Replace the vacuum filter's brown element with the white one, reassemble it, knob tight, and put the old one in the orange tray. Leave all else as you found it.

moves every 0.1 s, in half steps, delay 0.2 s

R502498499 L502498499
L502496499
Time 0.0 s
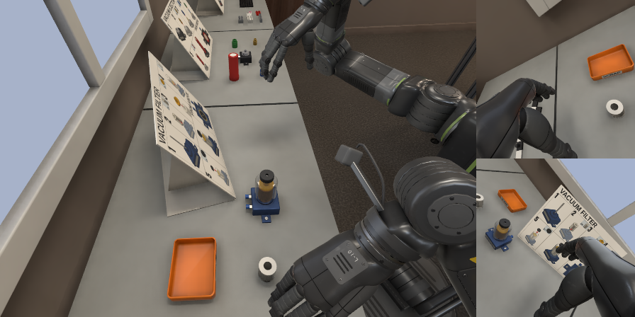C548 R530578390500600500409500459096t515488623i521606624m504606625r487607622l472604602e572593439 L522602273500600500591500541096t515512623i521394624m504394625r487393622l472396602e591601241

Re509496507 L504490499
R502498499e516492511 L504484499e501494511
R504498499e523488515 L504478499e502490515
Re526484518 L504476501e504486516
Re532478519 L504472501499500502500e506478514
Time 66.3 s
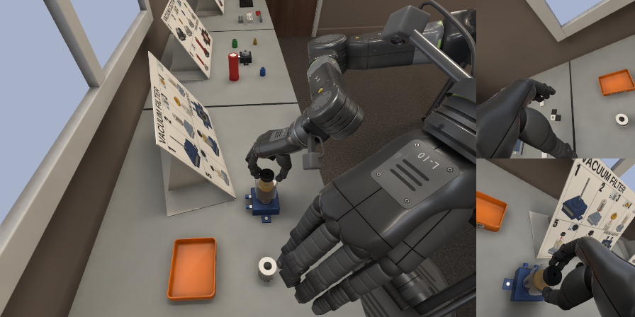C548 R514616339500600500407500536033t515522624i524570626m506571625r490540566l479539560e558578406 L522562273500600500591500541096t515512623i521394624m504394625r487393622l472396602e598564255

Rt500504500i499500499m501500500
Rt500504500m500501500
Rt500505499i500493499m500496499l500500499
Rt501517495i499486497m499488496r500500498l500500498
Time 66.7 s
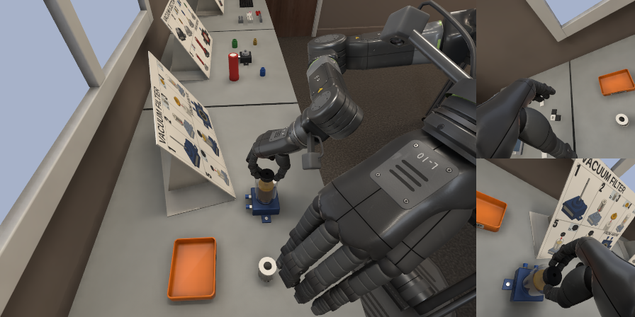C548 R514616339500600500407500536029t515526625i524570625m507570626r490540566l479539560e558578406 L522562273500600500591500541096t515512623i521394624m504394625r487393622l472396602e598564255

Rt503528490i498481495m499482493r500500497l501500497
Rt503531488i497481494m499482493r500500497
R505496497500496500500t503529489m500485494r500500497l501501497
R504496499500470500500t502524492i497485496m500488495r500500497
R504498499500440500500t502527490i497483495m500486494r500500497l500500498
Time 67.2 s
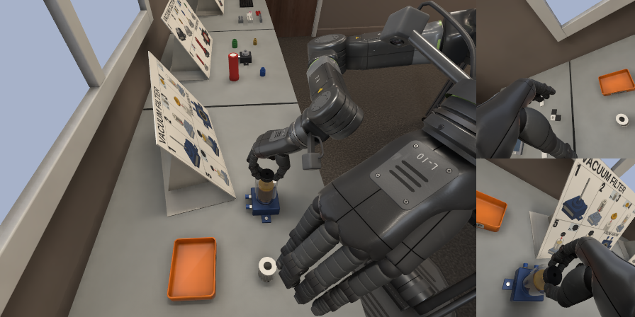C548 R514616339500600500406500535025t515528624i524567626m505567625r490540563l479539556e558578406 L522562273500600500591500541096t515512623i521394624m504394625r487393622l472396602e598564255

R504498499500424500500t503530488i497481494m500484493r500500497l500500498e526480565
R504496499500420500500t503532487m500483493l500500498
R504496499500418500500r500501497l500501498
R504496499498420499500l500501498
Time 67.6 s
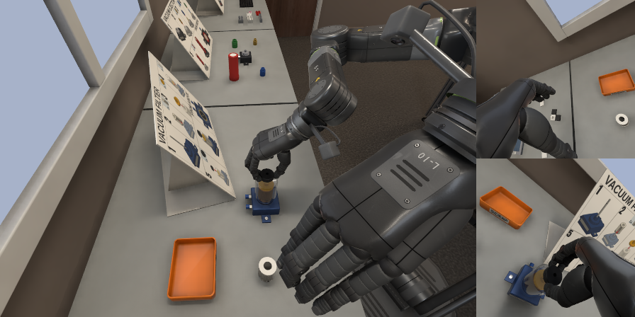C548 R514616339500600501402500480024t516528624i524568626m505567625r490540559l479540553e562574418 L522562273500600500591500541096t515512623i521394624m504394625r487393622l472396602e598564255

R504496499498420499500
R504496499500420500500
R504496499500420500500r500501499l500501499
R504496499498420499500
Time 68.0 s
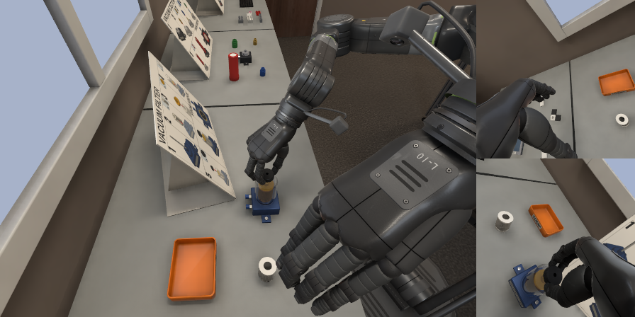C548 R514616340500600501429501430024t515528624i524568626m505567625r490541557l478541552e566572426 L522562273500600500591500541096t515512623i521394624m504394625r487393622l472396602e598565255

R504496501498420499500
R504494501498422499500r499502499
R502496501500422500500
R502496499500420500500
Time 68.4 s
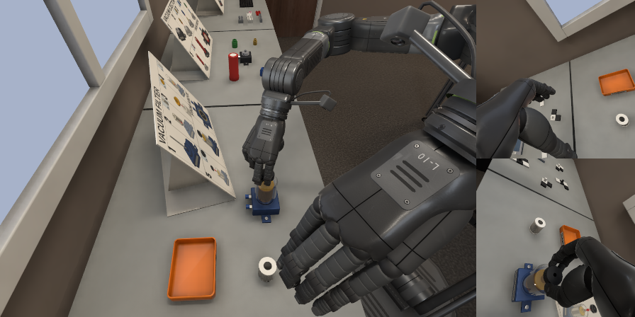C548 R514616340500600500477500403024t515528624i524568626m505567625r490542556l478542551e566572424 L522562273500600500591500541096t515512623i521394624m504394625r487393622l472396602e598565255

R502496499500420500500e469504446
R502496499500420500500
R502496499500420500500
R501498498500422500500
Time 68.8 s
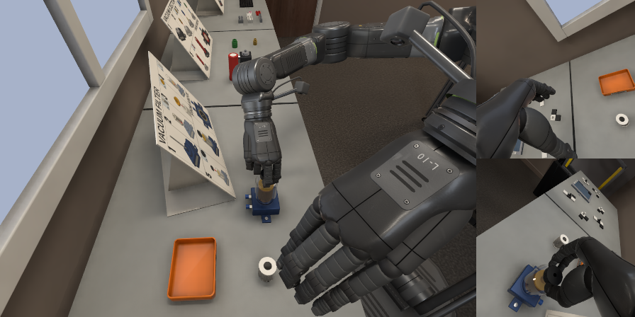C548 R513616340500600500527500404024t515528624i524567626m505567625r490543556l478542551e560573414 L522562273500600500591500541096t515512623i521394624m504394625r487393622l472396602e598564255

R501498498499422502500t503528489i498482494m501485494
R502496499501422502500t503530488m501484493
R502496499502420501500t503532487i497481494
R502496499502426501500t503529489i497483495m499485494e481476420
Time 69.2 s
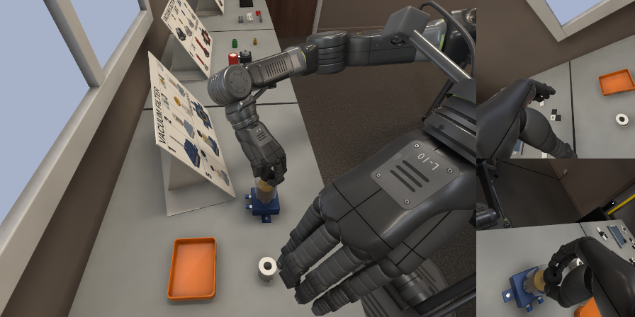C548 R513616340500600499575500434025t514527624i525567626m506567625r490543556l478542551e554572398 L522562273500600500591500541096t515512623i521394624m504394625r487393622l472396602e598564255

R502496499502454501500t504530488i496483494m499484493
Rt504529489m499485494
Rt503526491i497485495m500487495
R504498501500500500500t503523492i498487496m500489496
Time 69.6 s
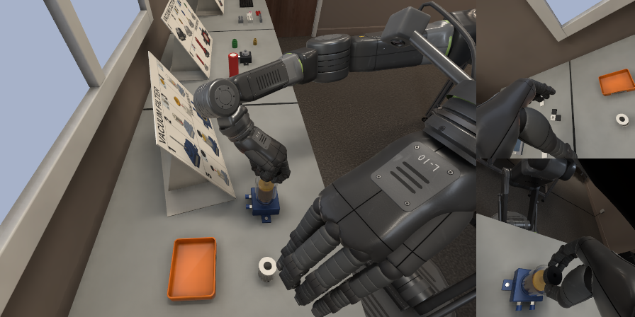C548 R513615340500600500593500464025t514527624i523567625m505567625r490543556l478542551e551569387 L522562273500600500591500541096t515512623i521394624m504394625r487393622l472396602e598564255

hold
hold
R502492499
R502486501
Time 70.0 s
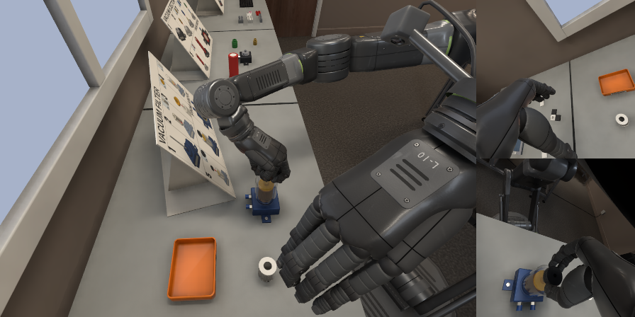C548 R513616340500600500593500464025t514527624i524567626m505567625r490543556l478542551e551569387 L522562273500600500591500541096t515512623i521394624m504394625r487393622l472396602e598564255

R502482501
R502482501
R502484501
R502484499
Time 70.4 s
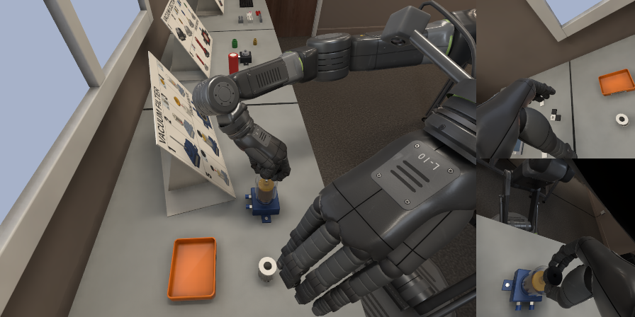C548 R513613340500600500593500464025t514527624i524567626m505567625r490543556l478542551e551568387 L522562273500600500591500541096t515512623i521394624m504394625r487393622l472396602e598564255

R504476499e498482501
R506468500e498474506
R506476500
R504488499
